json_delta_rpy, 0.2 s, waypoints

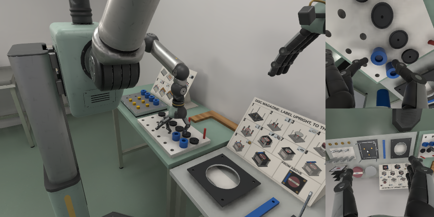R 402 -539 498, 0 0 -100, 0 100 0, 126, tips 0 -75 145, 23 74 147, 0 74 147, -23 74 147. L 438 -4 54, 0 0 -100, 71 -70 0, 56, tips 0 38 144, 23 -102 129, 0 -35 146, -23 -102 129. Base. Camera -68 -729 622, 45 77 -45, 87 -50 1

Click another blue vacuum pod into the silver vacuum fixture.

{"right": {"position": {"x": -0.1, "y": -0.2, "z": 0.0}, "rotation": {"roll": -0.1, "pitch": -0.1, "yaw": 0.0}}, "left": {"position": {"x": -2.9, "y": 0.1, "z": -10.7}, "thumb": {"thumb_x": 0.0, "thumb_y": -0.3, "thumb_z": 0.0}, "index": {"index_x": 0.0, "index_y": 0.5, "index_z": 0.7}, "middle": {"middle_x": 0.0, "middle_y": -0.7, "middle_z": 0.0}, "ring": {"ring_x": 0.0, "ring_y": 0.5, "ring_z": 0.7}}, "base": {"forward": 0.0, "left": 0.2, "turn_left": 0.0}}
